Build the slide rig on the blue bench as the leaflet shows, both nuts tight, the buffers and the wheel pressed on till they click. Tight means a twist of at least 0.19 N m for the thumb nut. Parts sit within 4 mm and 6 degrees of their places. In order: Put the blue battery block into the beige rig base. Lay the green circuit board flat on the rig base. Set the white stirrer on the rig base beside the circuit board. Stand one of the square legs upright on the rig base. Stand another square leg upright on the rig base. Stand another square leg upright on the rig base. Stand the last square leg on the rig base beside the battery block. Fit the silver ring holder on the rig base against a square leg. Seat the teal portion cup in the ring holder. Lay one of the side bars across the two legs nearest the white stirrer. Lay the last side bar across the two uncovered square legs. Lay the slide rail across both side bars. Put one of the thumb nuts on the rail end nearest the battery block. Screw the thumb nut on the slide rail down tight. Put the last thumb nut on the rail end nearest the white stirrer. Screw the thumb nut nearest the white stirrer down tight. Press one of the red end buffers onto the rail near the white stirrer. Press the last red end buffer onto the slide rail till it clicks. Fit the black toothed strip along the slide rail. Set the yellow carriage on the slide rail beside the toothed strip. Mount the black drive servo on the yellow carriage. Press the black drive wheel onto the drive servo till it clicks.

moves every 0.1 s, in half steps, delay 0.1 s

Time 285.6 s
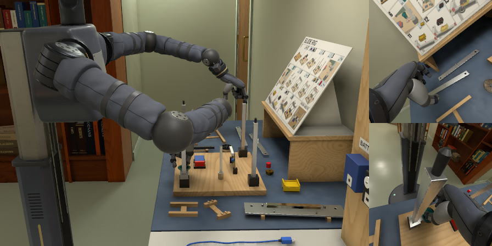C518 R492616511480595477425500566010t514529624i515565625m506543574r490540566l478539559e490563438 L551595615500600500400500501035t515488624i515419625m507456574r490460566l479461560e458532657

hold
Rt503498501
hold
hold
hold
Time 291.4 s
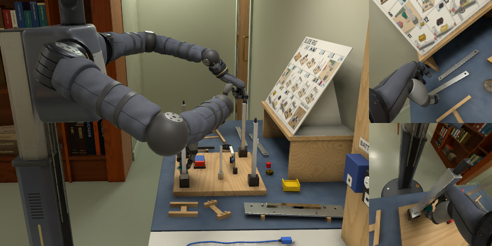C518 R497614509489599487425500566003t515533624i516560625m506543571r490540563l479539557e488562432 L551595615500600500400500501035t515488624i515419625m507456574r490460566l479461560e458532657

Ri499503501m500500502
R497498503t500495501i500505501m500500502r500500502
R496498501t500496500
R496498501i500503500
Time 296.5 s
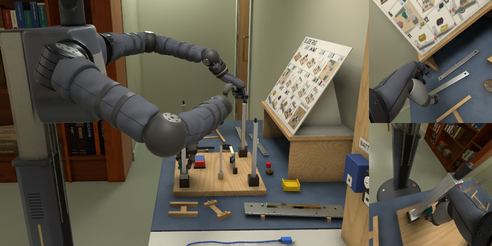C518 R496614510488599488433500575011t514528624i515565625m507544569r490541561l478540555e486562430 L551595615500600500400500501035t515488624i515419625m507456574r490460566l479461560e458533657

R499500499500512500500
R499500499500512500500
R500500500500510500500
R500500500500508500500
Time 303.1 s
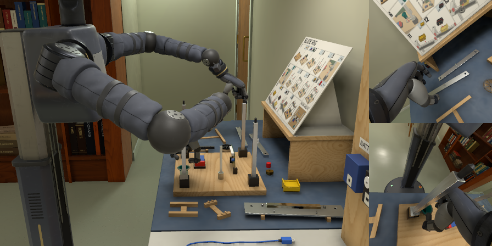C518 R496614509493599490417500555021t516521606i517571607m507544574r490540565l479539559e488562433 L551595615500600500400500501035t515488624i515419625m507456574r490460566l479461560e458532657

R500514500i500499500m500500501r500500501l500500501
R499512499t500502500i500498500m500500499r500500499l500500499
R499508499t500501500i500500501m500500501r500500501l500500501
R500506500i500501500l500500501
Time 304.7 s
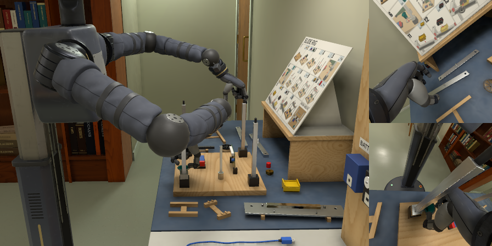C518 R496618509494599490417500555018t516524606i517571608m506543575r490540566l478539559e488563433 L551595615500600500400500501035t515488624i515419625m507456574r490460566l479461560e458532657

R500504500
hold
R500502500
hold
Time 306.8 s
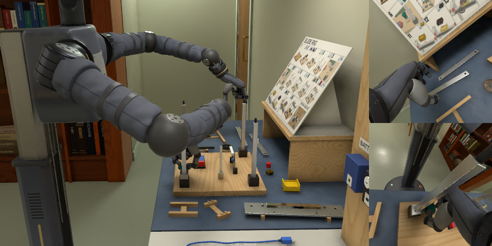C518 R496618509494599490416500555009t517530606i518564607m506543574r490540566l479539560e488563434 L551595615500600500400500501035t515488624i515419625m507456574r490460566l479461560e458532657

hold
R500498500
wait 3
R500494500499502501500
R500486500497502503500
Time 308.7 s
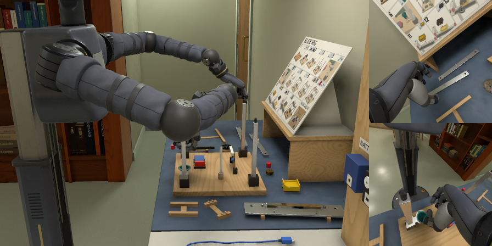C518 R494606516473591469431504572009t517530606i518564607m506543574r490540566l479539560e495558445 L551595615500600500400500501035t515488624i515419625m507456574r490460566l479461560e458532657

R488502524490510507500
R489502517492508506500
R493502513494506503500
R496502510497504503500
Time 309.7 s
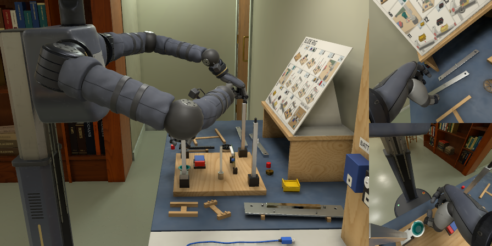C518 R491606522465587464436506577011t517529608i517566610m506543574r490540566l479539560e496560450 L551595615500600500400500501035t515488624i515419625m507456574r490460566l479461560e458532657

Rt499468515i497531512
Rt498470507i501525504
Rt500481501
Rt499491499i501504500
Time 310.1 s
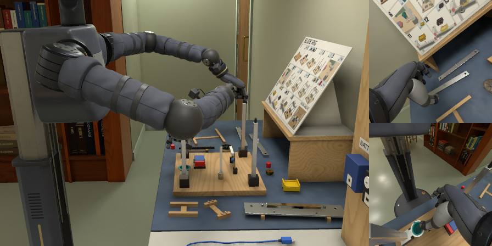C518 R491606522465587464436506577062t516495625i515600625m506543574r490540566l479539560e496560450 L551595615500600500400500501035t515488624i515419625m507456574r490460566l479461560e458532657

Rt499496499i500502500
Ri500503499
hold
R499502501
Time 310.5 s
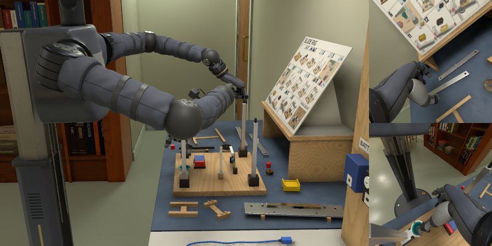C518 R491606522465587464436506577070t516488623i515603625m506543574r490540566l479539560e496560450 L551595615500600500400500501035t515488624i515419625m507456574r490460566l479461560e458532657

R499506501
R499508501
R500510500
R501514499
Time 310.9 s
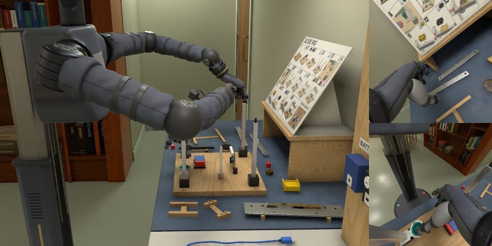C518 R491608522465587464436506577070t515488623i515603625m506543574r490540566l479539560e496560450 L551595615500600500400500501035t515488624i515419625m507456574r490460566l479461560e458532657

R501516499
R501516499
R501514499
R500514500
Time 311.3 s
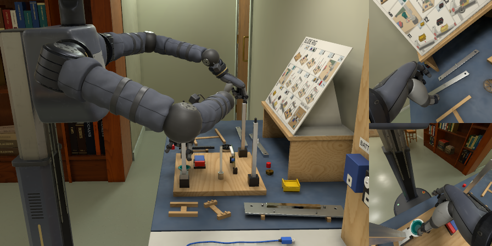C518 R491611522465587464436506577070t515488623i515603625m506543574r490540566l479539560e496562450 L551595615500600500400500501035t515488624i515419625m507456574r490460566l479461560e458532657

R500512503
R500508503
R500506500
hold
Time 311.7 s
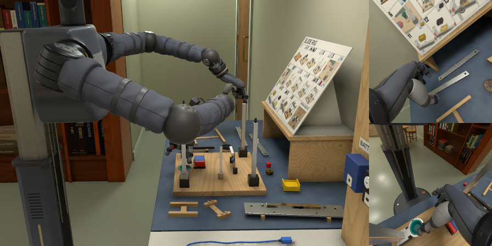C518 R491613522465587464436506577070t515488623i515603625m506543574r490540566l479539560e495563451 L551595615500600500400500501035t515488624i515419625m507456574r490460566l479461560e458532657

hold
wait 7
R497502500
R497504500
R499506501
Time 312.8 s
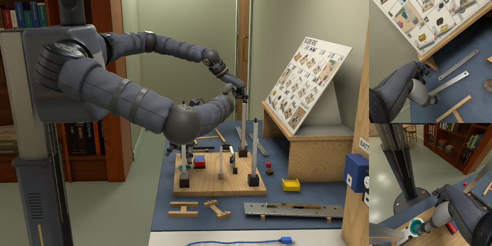C518 R491614522465587464436506577070t515488623i515603625m506543574r490540566l479539560e495563451 L551595615500600500400500501035t515488624i515419625m507456574r490460566l479461560e458532657

R500506500
R499504499
R497504500
R499504501
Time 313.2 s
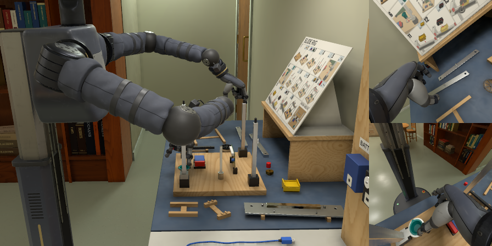C518 R491615522465587464436506577070t515488623i515603625m506543574r490540566l479539560e495564451 L551595615500600500400500501035t515488624i515419625m507456574r490460566l479461560e458532657

R500504500
hold
hold
hold
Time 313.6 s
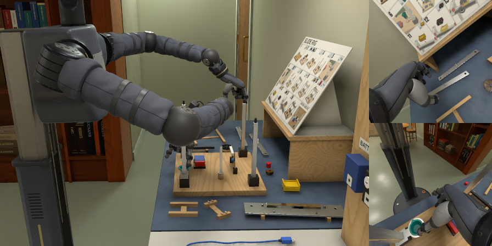C518 R491616522465587464436506577070t515488623i515603625m506543574r490540566l479539560e495564451 L551595615500600500400500501035t515488624i515419625m507456574r490460566l479461560e458532657

R500500500
R501500499
hold
R500500497
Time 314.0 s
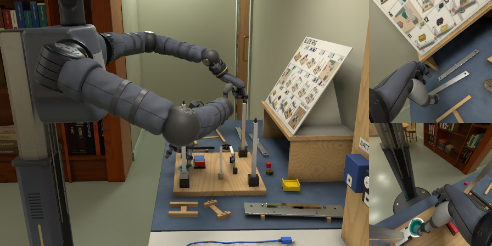C518 R491616522465587464436506577070t515488623i515603625m506543574r490540566l479539560e495564451 L551595615500600500400500501035t515488624i515419625m507456574r490460566l479461560e458532657

R500500497
R500500497
R500500497
R500498497
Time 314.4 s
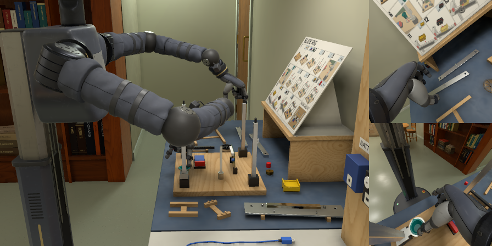C518 R491616521465587464436506577070t515488623i515603625m506543574r490540566l479539560e495564451 L551595615500600500400500501035t515488624i515419625m507456574r490460566l479461560e458532657

hold
hold
R500500500
hold
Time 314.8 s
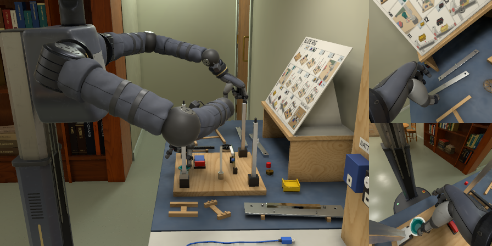C518 R491615521465587464436506577070t515488623i515603625m506543574r490540566l479539560e495564450 L551595615500600500400500501035t515488624i515419625m507456574r490460566l479461560e458532657

hold
R500500497
hold
hold
hold
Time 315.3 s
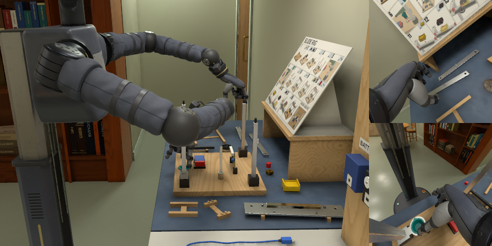C518 R491615521465587464436506577070t515488623i515603625m506543574r490540566l479539560e495564450 L551595615500600500400500501035t515488624i515419625m507456574r490460566l479461560e458532657

R501500499
hold
hold
hold
hold
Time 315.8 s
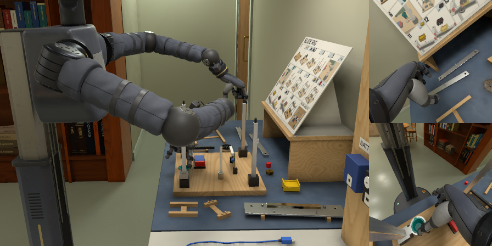C518 R491615521465587464436506577070t515488623i515603625m506543574r490540566l479539560e495564450 L551595615500600500400500501035t515488624i515419625m507456574r490460566l479461560e458532657

R499498499
R499494499
R501490499e504488499
R501488499
R501488499
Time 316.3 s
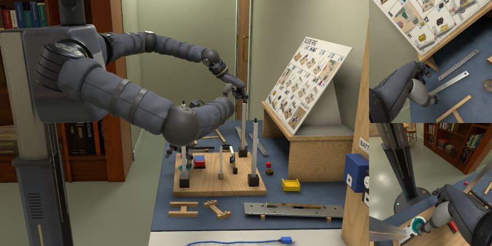C518 R491614521465587465436506577070t515488623i515603625m506543574r490540566l479539560e495562450 L551595615500600500400500501035t515488624i515419625m507456574r490460566l479461560e458532657

R499490499
R500492500
R499494501
hold
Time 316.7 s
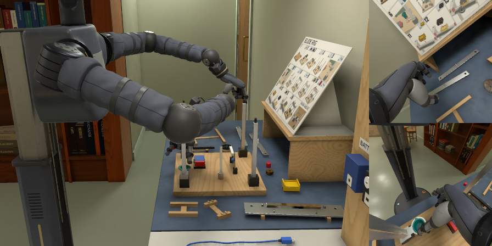C518 R491612520465587464436506577070t515488623i515603625m506543574r490540566l479539560e495562449 L551595615500600500400500501035t515488624i515419625m507456574r490460566l479461560e458532657

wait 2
Lt500501501i500498500m500500501
Lt500506501i501492501m499499511
Lt500514501i504487501m498486535
Lt500520499i506481499m499463546
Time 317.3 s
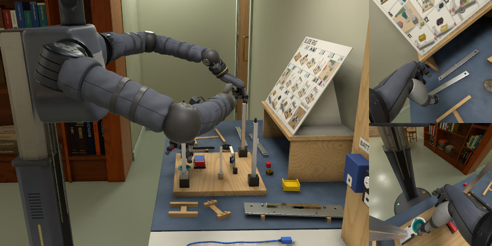C518 R491612521465587464436506577070t515488623i515603625m506543574r490540566l479539560e495562449 L551595615500600500400500501042t515492625i516413626m506456583r490460566l479461560e458532657

Lt500517498i506487499m501443535
Lt500510498i505490498m502455514
Lm501474501
hold
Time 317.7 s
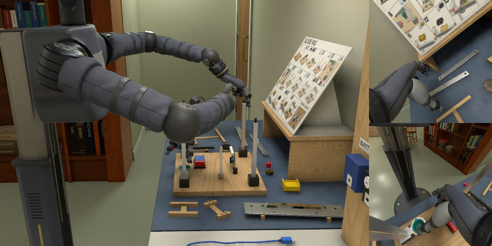C518 R491612521465587464436506577070t515488623i515603625m506543574r490540566l479539560e495562449 L551595615500600500400500501096t515512623i523396625m506400626r490460566l479461560e458532657

hold
hold
R500486497500502500500t500501501i500498501 L501504501t500498501i500502501m500502500
R500468497500504497500t500506502i500493502m500500499r500500498l500500499 L501510501t500493501i500504501m500505500
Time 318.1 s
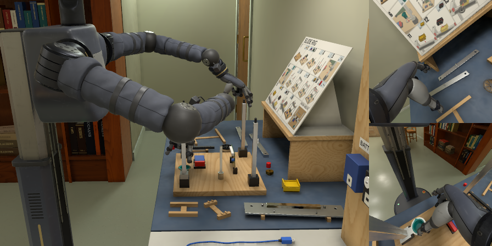C518 R491612521465587464437506577070t515488623i515603625m506543574r490540566l479539560e495561449 L551595615500600500400500501096t515512623i524394624m506394625r490460566l479461560e459532657

R501450496503508494500i500495500m500500501r500500499l501500500 L503518500t500496501i500504501m500505500
R501440496506510494500t499510501i499493500m500500501r500500501 L504524499t500494501i500505500m500505500
R501436496506510494500t499510500i499492499r500500501l500500501 L506526500i500505500m500505500
R503436494506510494500t500509499i500491500 L507526501t500493500i500508500m500509500
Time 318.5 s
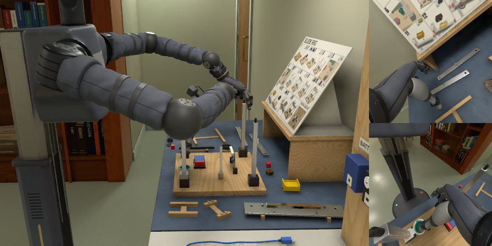C518 R491600520466589469442506581055t515498625i515594626m506543575r490540566l479539559e495556444 L552600615500600500400500502090t515506624i524401626m506400625r490460566l479461560e460534656

R508436494506510494500t500508499i500496500e501466473 L507526501t500491500i500505500m500505500
R514434491506510494500t500503500i500497500e501462473 L508524500i500507500m500508500e511504494
R517432488507512493500i500499500m500500499e498466473 L508526500t500494499
R520432488507514493500t500506500i500493500m500500498r500500499l500500499e495468473 L506526500t500490500i500508500m500508500
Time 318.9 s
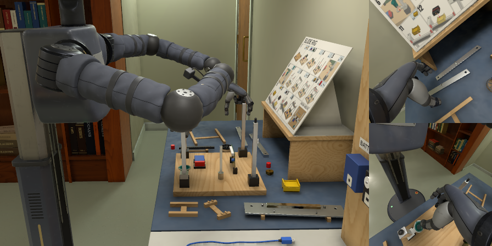C518 R494586519469592476448505586044t515506625i515587626m506543575r490540566l479539560e495549438 L554605616500600500400500501072t515496625i524410626m506410625r490460566l479461560e462536655

R521434487507514493500t500502500i500498500m500500499e494468477 L506528500t501500500i500501500m500501500
R522436488507512493500t501509500i501492500m500500498r500500498l500500498e494470477 L507526501t500496500i500503500m500503500r500500499l500500499
R522438488507512493500t500499500i500503500m500500501r500500501l501500500e494470480 L506526500t500499500i500503500m500503500r500500501l501500500
R524440484507512493500r500500501 L504524499t500490500i500511500m500512500r500500501l501500500
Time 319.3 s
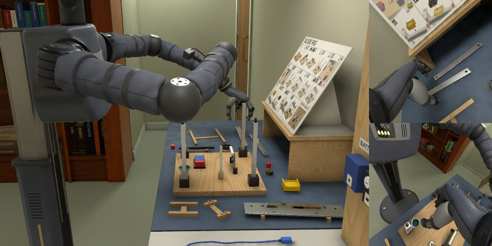C518 R499572516472595484458503591035t515512625i515580626m506543573r490540565l478539558e494542433 L555611616500600500400500502062t515491625i524414626m506414625r490460565l479461559e464537653

R531458466507514493500l500500501 L504524499t500498500i500501500m500502500r500500501
R535482450507514493500t500498500 L503528500t500492499i500503499m500503499r500500497l500500498
R536492443508514491500 L507524498t500497500i500505500m500505500r500500499l499500500
R536492443508514491500 L508524500t500496500i500505500m500505500
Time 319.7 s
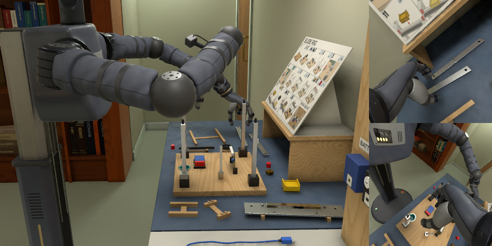C518 R506564509476597492467500595041t515509625i515585626m506543574r490540566l479539559e489540424 L556617616500600500400500501048t515483624i524420625m506421625r490460565l479461558e466539652

R536492443507512493500 L507522501t500497500i500505500m500504500r500500501l500500501
R536492443507512493500 L504518501t500496500i500505500m500504500r500500501
R535492444507514493500 L504512501t500499500i500501500m501500500
R533492446506514491500e470492465 L503508500t500494499i500502500m500503500r500500499l500500499
